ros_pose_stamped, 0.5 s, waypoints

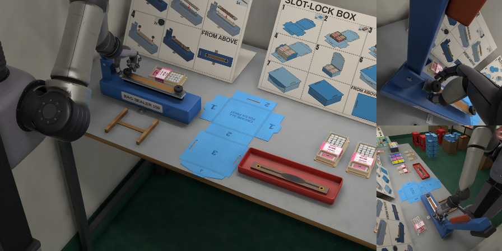R 541 11 95, 0 0 -100, 97 -26 0, 35, tips 13 16 104, 20 63 106, 5 63 105, -8 35 50. Camera -685 -938 1239, 64 38 -67, 49 -87 -3
pose: {position: {x: 0.5411, y: 0.0114, z: 0.0952}, orientation: {x: -0.793, y: -0.610, z: 0.003, w: 0.000}}
gripper: {position: 0.0348}
thumb: {thumb_x: 0.0127, thumb_y: 0.0159, thumb_z: 0.1043}
index: {index_x: 0.0204, index_y: 0.0632, index_z: 0.1057}
middle: {middle_x: 0.0051, middle_y: 0.0633, middle_z: 0.1048}
ring: {ring_x: -0.0085, ring_y: 0.0353, ring_z: 0.0505}

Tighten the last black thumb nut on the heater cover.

pose: {position: {x: 0.5423, y: 0.0114, z: 0.0956}, orientation: {x: -0.686, y: -0.728, z: 0.002, w: 0.000}}
gripper: {position: 0.0358}
thumb: {thumb_x: 0.0128, thumb_y: 0.0152, thumb_z: 0.1043}
index: {index_x: 0.0203, index_y: 0.0627, index_z: 0.1057}
middle: {middle_x: 0.0050, middle_y: 0.0637, middle_z: 0.1047}
ring: {ring_x: -0.0084, ring_y: 0.0339, ring_z: 0.0555}
